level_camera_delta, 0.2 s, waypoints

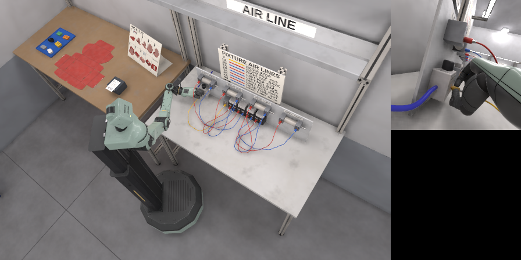R -227 1873 1407, 71 70 4, 64 -62 -46, 0, tips 22 42 129, 24 67 132, 8 54 76, -13 52 67. Base. Camera 1925, -13 86 50, 99 15 0

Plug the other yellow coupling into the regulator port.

R504499505500500500500t506524486i506476483m500500500r500500500 B500500500
